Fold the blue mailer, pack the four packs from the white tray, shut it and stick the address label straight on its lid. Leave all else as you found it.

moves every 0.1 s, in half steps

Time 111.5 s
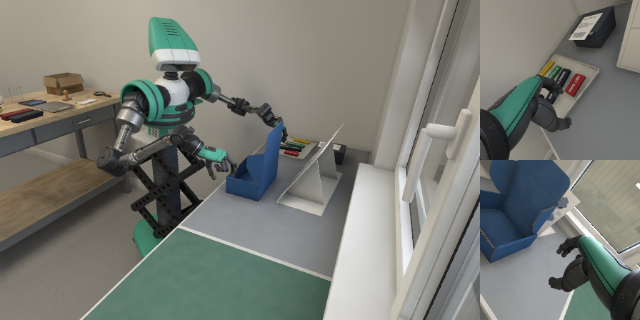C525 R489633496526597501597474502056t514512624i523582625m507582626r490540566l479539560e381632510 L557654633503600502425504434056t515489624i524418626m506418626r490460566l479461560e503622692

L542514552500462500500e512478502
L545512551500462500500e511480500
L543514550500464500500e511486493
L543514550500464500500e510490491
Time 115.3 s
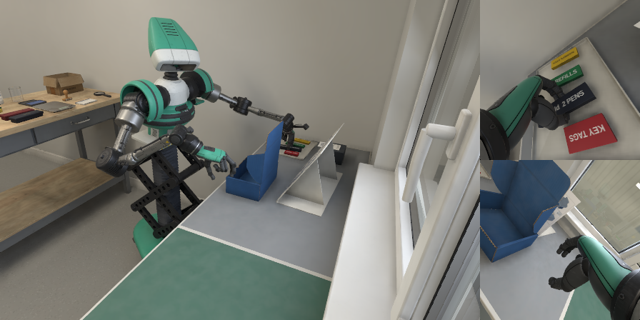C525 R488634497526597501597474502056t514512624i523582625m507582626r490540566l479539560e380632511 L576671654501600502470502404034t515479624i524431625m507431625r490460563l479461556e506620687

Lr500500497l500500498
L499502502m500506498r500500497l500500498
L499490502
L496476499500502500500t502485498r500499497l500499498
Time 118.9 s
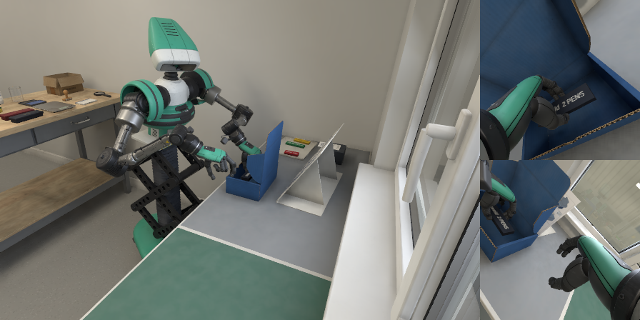C525 R488634497526597501597474502056t514512624i523582625m507582626r490540566l479539560e380632511 L518660551509600497409509541033t514479625i524432626m506431625r490457556l478458551e506622648

L507572503
L504542501
L501518503t502485497
hold
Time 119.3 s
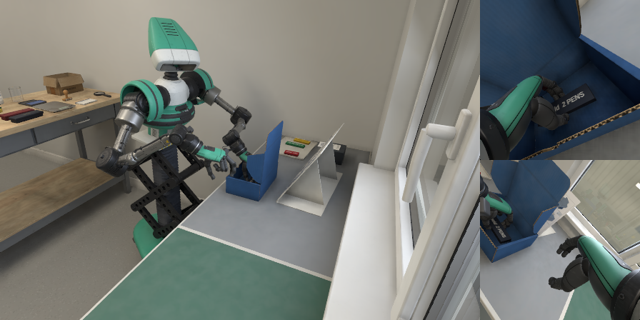C525 R488633497526597501597474502056t514512624i523582625m507582626r490540566l479539560e380632511 L519669551509600496409510540033t513479624i524432626m506431625r490457556l478458551e504625649

L501508503
hold
Lt503489498i499505498m500505498
Lt501496500i500502500m500502500
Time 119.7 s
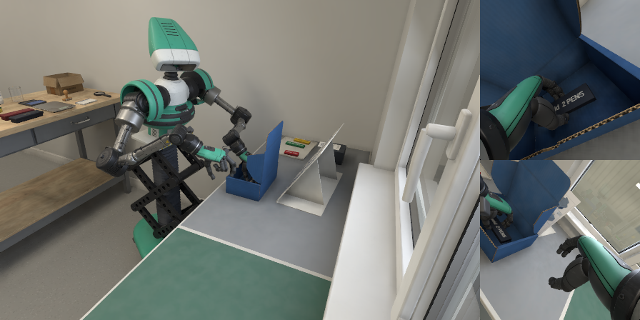C525 R488633497526597501597474502056t514512624i523582625m507582626r490540566l479539560e380632511 L519669551509600496409510540034t514479624i524431625m507430625r490457556l478458551e504625649

L501506503t500501500i500499500m500499500
L501504503t500502500i500499500m500499500
L499496502t500503500i500499500m500499500
L497458503t500503500i500498500m500498500
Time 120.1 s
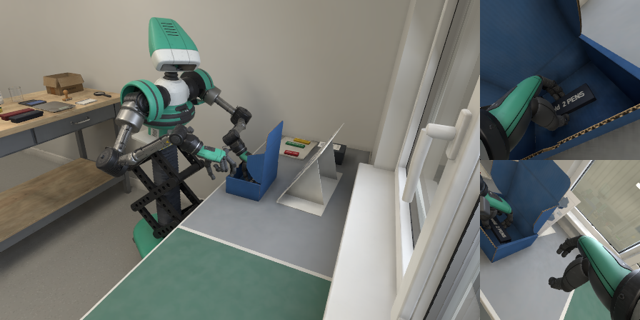C525 R488634497526597501597474502056t514512624i523582625m507582626r490540566l479539560e380632511 L519669551509600497409509540038t513481624i524429626m507428626r490457556l478458551e504625649

L494414504t500506500i500494500m500494500r500501501l500501501
L477400510t501507500i500490500m500492500r500500503l501503503e516466497
L459410523t501504500r500502506l500501504e515470501
L462436550t501501500r500501503l501501503
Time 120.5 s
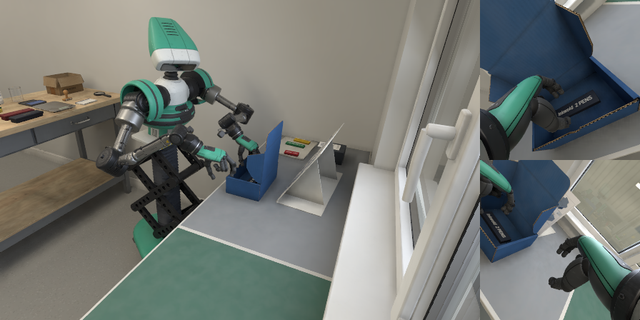C525 R488633497526597501597474502056t514512624i523582625m507582626r490540566l479539560e380632511 L513649555510599496409511540053t514487624i524419626m507420626r490459561l478460554e507620649

L473464577i499499499m500499499r500503504l501500505
L491482597500494500500r500502503
L505492605499486497500r500501503l500500503
L523498605499476497500r500500502l500500502e502498584
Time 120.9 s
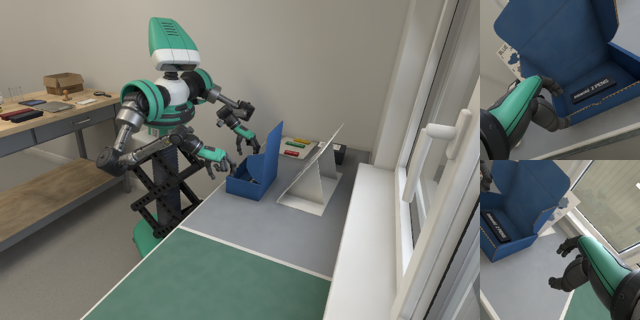C525 R488633497526597501597474502056t514512624i523582625m507582626r490540566l479539560e380632511 L513645575511599495407513533053t515487624i523419625m507420625r490461564l479461558e509620664

L535500601498468495500e500494579
L548502595496464494500r500499501e495496575
L558506590494462493500r500499501e490494573
L567508583494462493500
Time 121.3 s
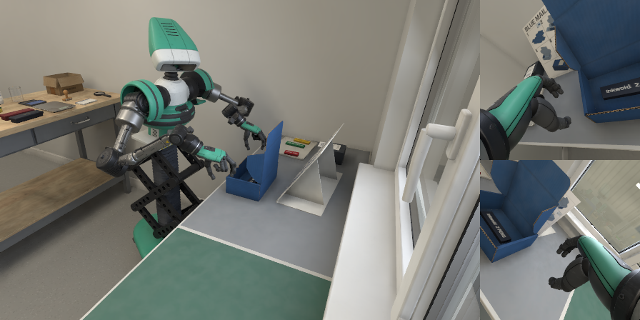C525 R488633497526597501597474502056t514512624i523582625m507582626r490540566l479539560e380632511 L524646595517598494402517507053t515487624i523419625m507420625r490460566l479461560e508619681

L574508577492464493500
L574512575493464495500
L574512577494464498500
L570512580496464500500e487482546
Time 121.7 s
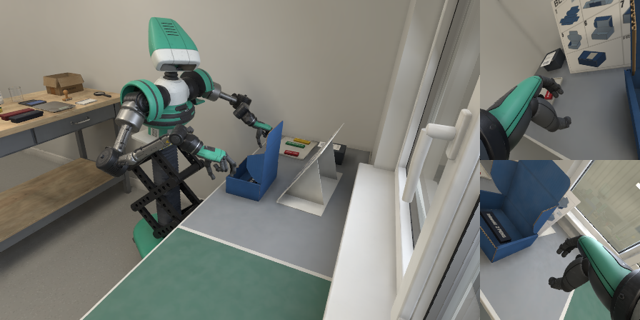C525 R488633497526597501597474502056t514512624i523582625m507582626r490540566l479539560e380632511 L541648611521598494404519480053t515487624i523419625m507420625r490460566l479461560e505618693

L567514583495464502500e488480544
L566514585494464504500e487484540
L564516584494464504500e487486534
L565514582496464505500
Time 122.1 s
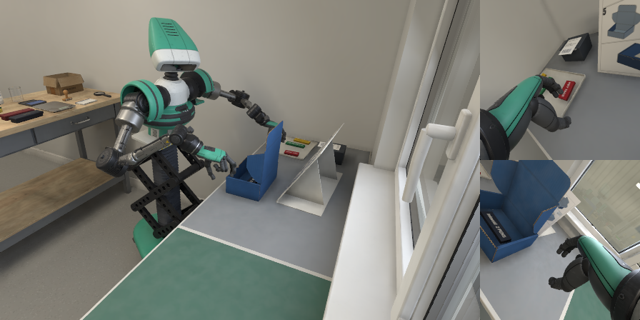C525 R488633497526597501597474502056t514512624i523582625m507582626r490540566l479539560e380632511 L555652629519598496412515454053t515487624i523419625m507420625r490460566l479461560e502614702

L565514582496464505500
L565516582498464506500
L565514582499466508500
L564514580500466511500
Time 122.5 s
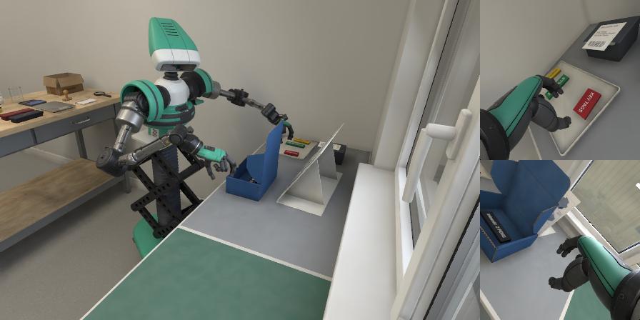C525 R488633497526597501597474502056t514512624i523582625m507582626r490540566l479539560e380632511 L570655647513599498426509433053t515487624i523419625m507420625r490460566l479461560e501612705

L564514580500464511500e511492487
L564514580502464511500
L564514580502466511500
L554528567503472510500
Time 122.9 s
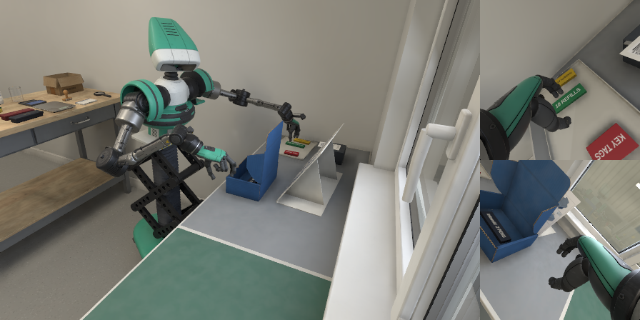C525 R488633497526597501597474502056t514512624i523582625m507582626r490540566l479539560e380632511 L582659662505600501443504418053t515487624i523419625m507420625r490460566l479461560e503611701

L542540552502478507500
L524528528501488503500
hold
L498500499
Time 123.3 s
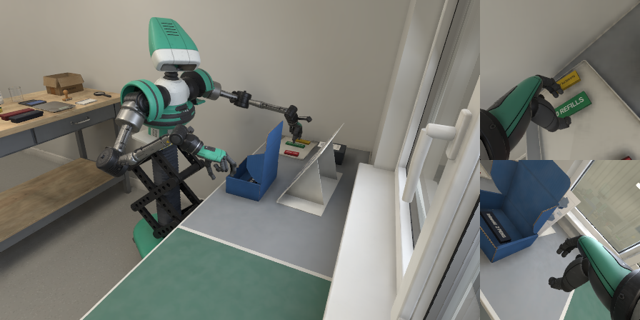C525 R488633497526597501597474502056t514512624i523582625m507582626r490540566l479539560e380632511 L588664669501600503452503412053t515487624i523419625m507420625r490460566l479461560e505613697

hold
hold
L501500498
L501506498t500498500
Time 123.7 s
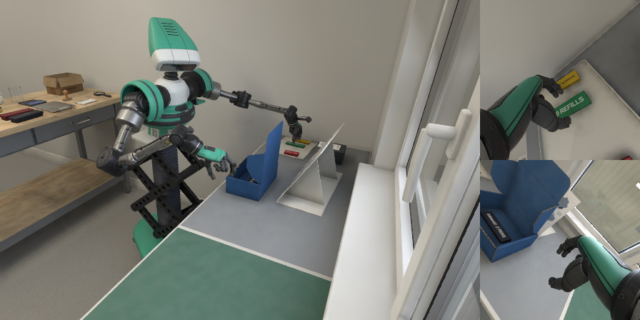C525 R488633497526597501597474502056t514512624i523582625m507582626r490540566l479539560e380632511 L587665669502600503452503412053t515487624i523419625m507420625r490460566l479461560e505613697

L498518495500498500500t501494500i500503501m500502500r500500499l500500499
L497528497t500498500i500502500r500500501l501500500
L499530497t500497500i500502500r499500500
L500524500t500501500r500500501
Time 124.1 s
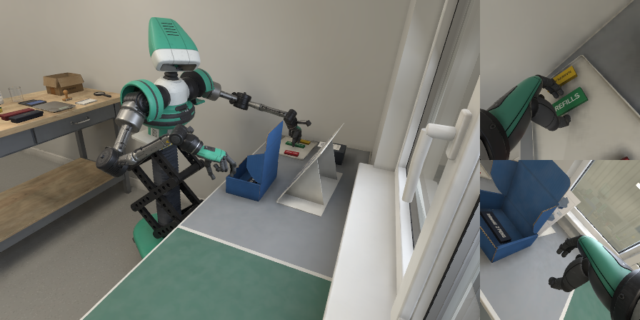C525 R488633497526597501597474502056t514512624i523582625m507582626r490540566l479539560e380632511 L587670668501600503453503412047t515483624i523421625m507421625r490460566l479461559e505615695

hold
hold
hold
L500504500t500498500i500502500m500502500
Lt500492500i500508500m500508500
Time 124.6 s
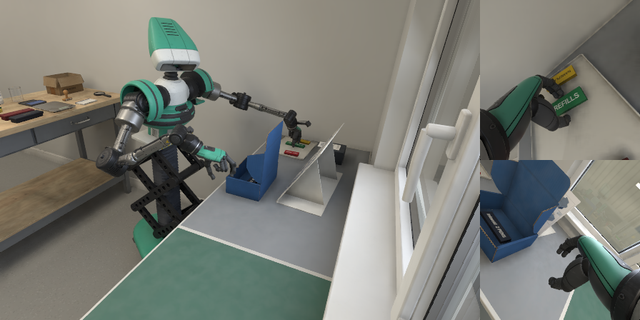C525 R488633497526597501597474502056t514512624i523582625m507582626r490540566l479539560e380632511 L587671669502600502453503412047t515483624i523422625m507422625r490460566l479461560e505615695

Lt500489500i500512500m500512500
Lt500489500i500511500m500511500
Lt500490500i500504500m500505500
Lt500498499i500500499m499500499r500500499
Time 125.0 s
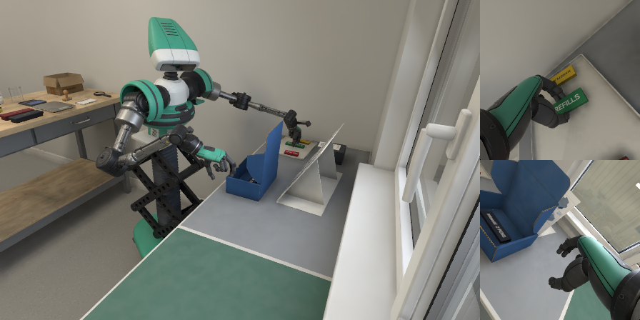C525 R488633497526597501597474502056t514512624i523582625m507582626r490540566l479539560e380632511 L587670668502600502453503412031t515477625i524431625m507431626r490460566l479461560e505615695

Lt501493498i500502499m499502498r500500498l500500498
Lt501488497i499505499m500505498r500500497l500500497
Lt501487497r500500497
Lt501487497i499506499m500506499r500500497l501500497
Lr500500497
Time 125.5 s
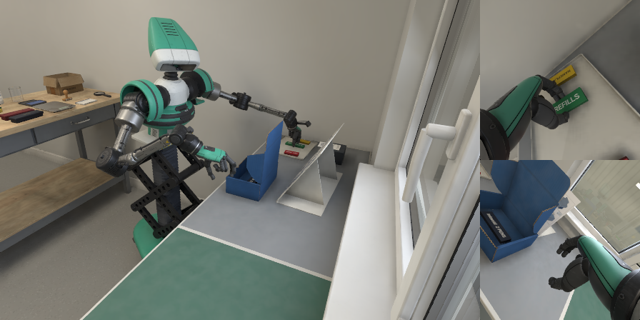C525 R488633497526597501597474502056t514512624i523582625m507582626r490540566l479539560e380632511 L587671668502600502453503412030t515477624i523432625m507432625r490460563l479461556e505615695

Lr500500497l500500498
L499502502r500500497l500500498
L499490502
L498474499502502501500r500499497l500499498
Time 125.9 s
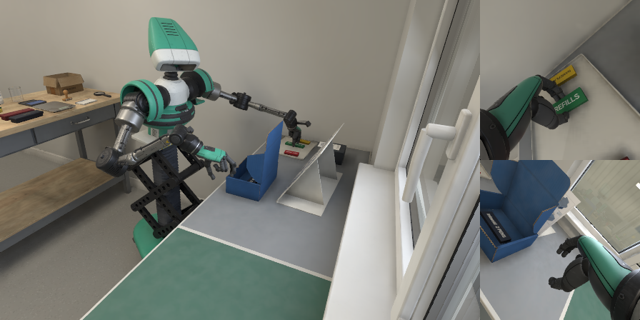C525 R488634497526597501597474502056t514512624i523582625m507582626r490540566l479539560e380632511 L587670669501600503453503412030t515477624i523432625m506432625r491460559l479461554e505615696

L486456482501508498500
L469448463500516494500
L451456443499524491500r499499499l500499499e487486536
L440470428498532489500e485490533
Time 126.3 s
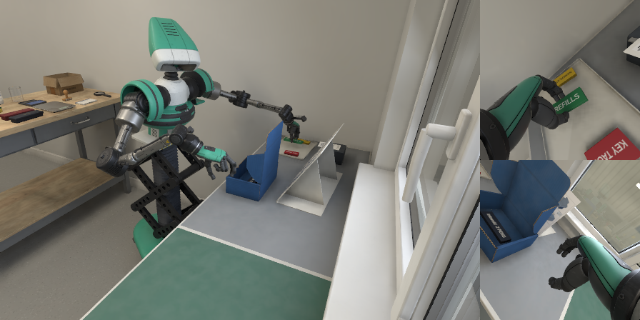C525 R488633497526597501597474502056t514512624i523582625m507582626r490540566l479539560e380632511 L581661661506600502443505418030t515476624i523432625m506432625r490459557l479459552e503613701

L436480420498534489500e486496527
L434482420498536489500r500498499l500499499
L434482420500536489500
L434482420502536490500
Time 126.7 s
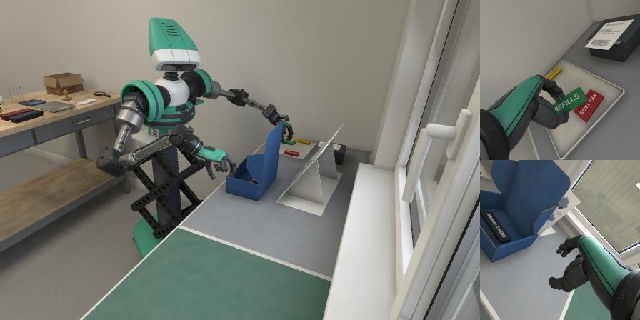C525 R488634497526597501597474502056t514512624i523582625m507582626r490540566l479539560e381632511 L569657646515599499427510433030t515476624i523432625m506432625r490457556l478458551e501612705

L435482418503536493500
L436482416504534495500
L436482416503534497500e512506475
L433482417505536498500
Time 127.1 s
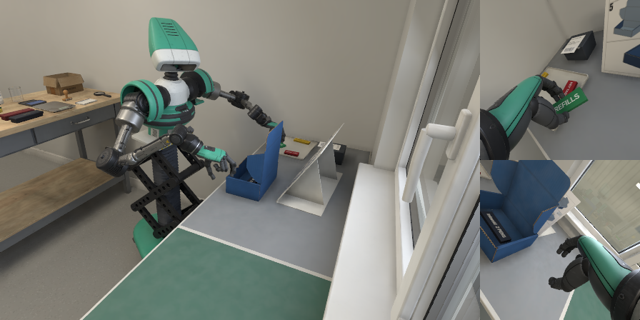C525 R488633497526597501597474502056t514512624i523582625m507582626r490540566l479539560e380632511 L553652626520598496411516457030t515476624i523432625m506432625r490457556l478458551e502615701

L433480417506536496500
L433482417505536498500
L434482420504536500500
L431484423506536500500e518508453
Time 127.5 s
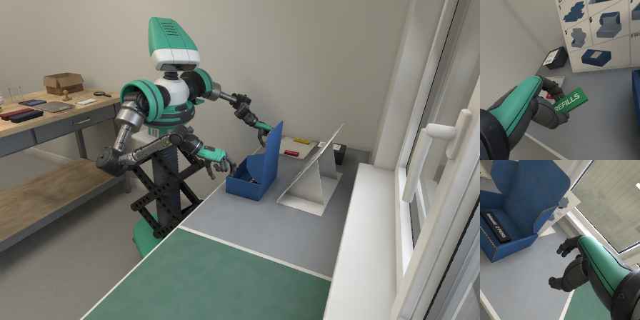C525 R488633497526597501597474502056t514512624i523582625m507582626r490540566l479539560e380632511 L538648609521598495403520483030t515476624i523432625m506432625r490457556l478458551e505618692

L428486426507536503500e517504449
L425490427506536507500e514508445
L428492424505536508500e513508438
L437494418508536507500e511508431
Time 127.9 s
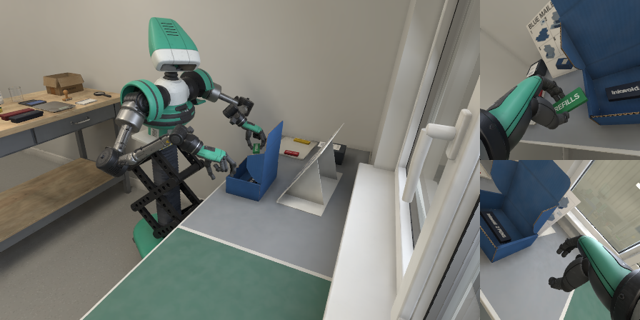C525 R488634497526597501597474502056t514512624i523582625m507582626r490540566l479539560e380632511 L522646593516599495402517510030t515476624i523432625m506432625r490457556l478458551e508619680

L448496410508536507500e509504426
L457500405505534508500e506502423
L469502401502528507500e502500422
L482504399500522504500
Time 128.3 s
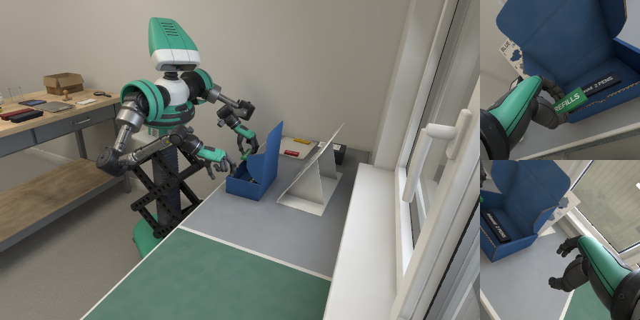C525 R488634497526597501597474502056t514512624i523582625m507582626r490540566l479539560e380632511 L512646572510599497407511534030t515476624i523432625m506432625r490457556l478458551e509620663

L498508399499512502500
L514518405
L536542432t500488498m500507498
L548568463498500499500
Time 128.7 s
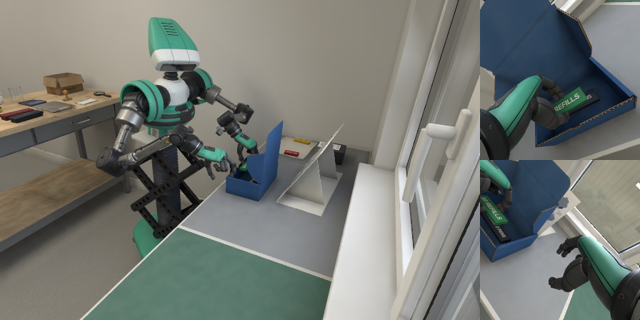C525 R488634496526597501597474502056t514512624i523582625m507582626r490540566l479539560e380632511 L514650553509600497409509540030t515477624i523432625m507432625r490457556l478458551e506620648

L539576487e494516504
L520568499
L507550503
L501534503
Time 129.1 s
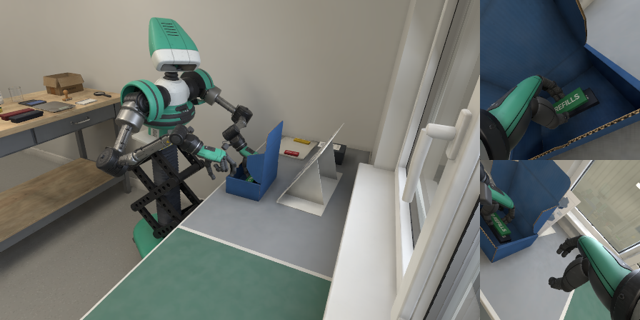C525 R488634497526597501597474502056t514512624i523582625m507582626r490540566l479539560e381632511 L519663551509600497409510540030t515477624i523432625m507432625r490457556l478458551e505624648

L502516501
hold
hold
hold
Lt500494499i500503499m500503499
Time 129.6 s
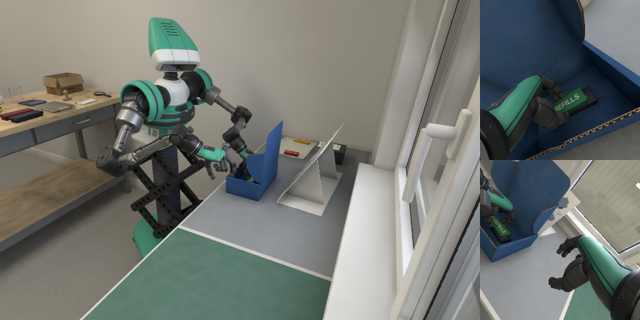C525 R488633497526597501597474502056t514512624i523582625m507582626r490540566l479539560e380632511 L519666551509599496409510540030t514477624i523432625m507432625r490457556l478458551e504624649

L499502502t501500500i500500501m500501500
L499500502t500501500i500499500m500499500
L499490502t500502500i500499500m500498500
L492452503t500502500i500498500m500498500
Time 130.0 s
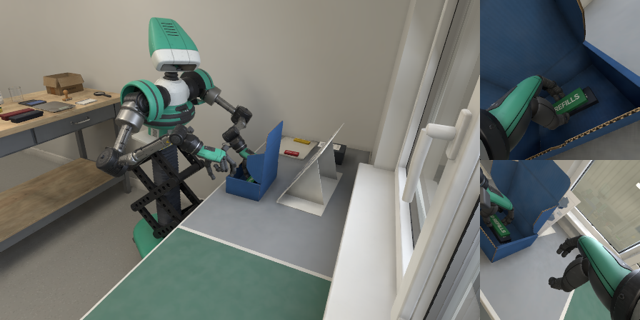C525 R488634497526597501597474502056t514512624i523582625m507582626r490540566l479539560e381632511 L519664551509600496409510540034t515479624i523430626m507430626r490457556l478458551e505624649

L482414508t500502500i500497500m500497500
L467408524t500507500i500491500m500491500r500502504l500501503e516470504
L458424544t500506500
L464452574r500502507l501502506
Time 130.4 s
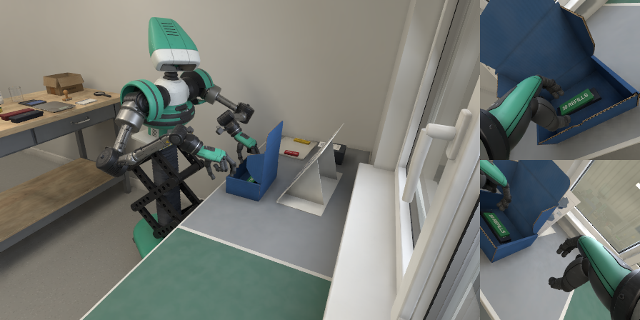C525 R488633497526597501597474502056t514512624i523582625m507582626r490540566l479539560e380632511 L513648556510599496409511540047t514484624i523423626m507422626r490459559l478459553e507620650

L482478598502498501500l500501503
L508494610501488498500r500500503l500500503
L527498609498476495500r500500502l500500502e504498591
L539500607496470494500r500500502e498492589
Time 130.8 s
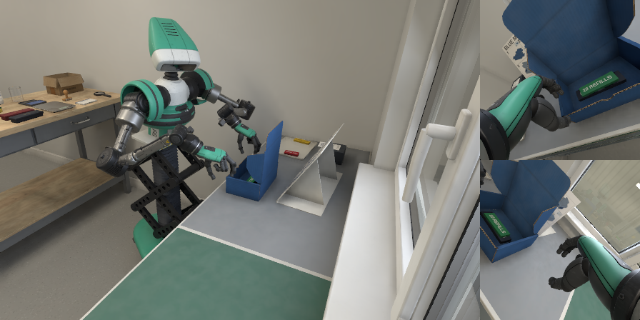C525 R488634497526597501597474502056t514512624i523582625m507582626r490540566l479539560e380632511 L515645581513599495405514529050t515486624i523421626m507421626r490460564l478460558e509620669

L547502603496468494500m499500500r500500502e492492589
L561504594494466493500l501500501e488490583
L573508583494466493500e485488573
L580508577494468493500e483484566
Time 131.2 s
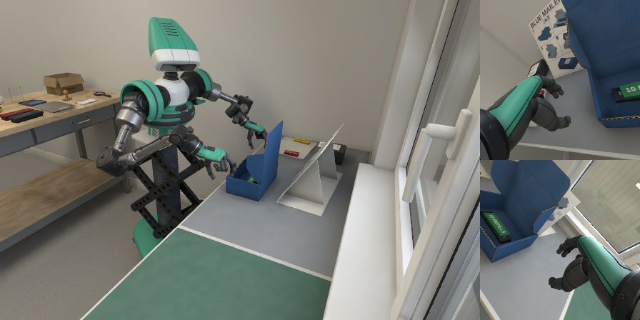C525 R488633497526597501597474502056t514512624i523582625m507582626r490540566l479539560e380632511 L529646600519598494402519504050t515486624i523421626m506421626r490459566l479460559e507618687

L580510577494468493500l500501501e483484562
L576512582494468498500e483482558
L573514585496468500500e482482553
L570512586495468502500e482480549
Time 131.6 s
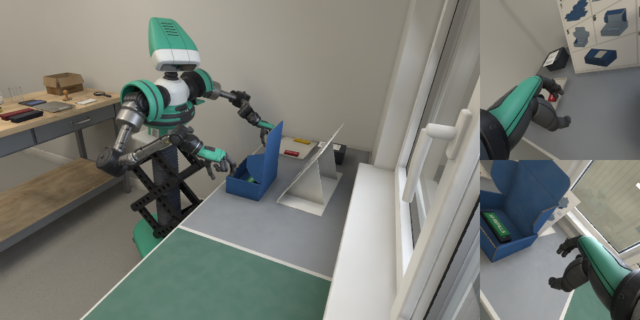C525 R488634497526597501597474502056t514512624i523582625m507582626r490540566l479539560e380632511 L546649617521598494404519480050t515486624i523421626m506421626r490459566l479461560e503614699

L569512588494468504500e482480542
L569512588496468505500e484480537
L569514588497468503500e485484529
L570512586497468503500e489484524
